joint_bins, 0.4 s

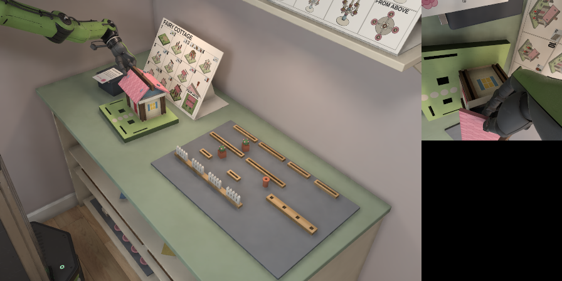R joints 24 48 28 -98 -3, 175 -642 979, -96 20 -18, 0 -68 -73, 1, tips 14 39 125, 24 54 126, 6 55 125, -10 43 56. Torso joints 871. Base. Camera -1294 -316 1859, 69 -33 -64, -43 -90 1

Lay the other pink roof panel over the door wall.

128 128 127 131 127 0 128 129 127 128 128 128 128 128 128 128 128 128 128 128 128 128
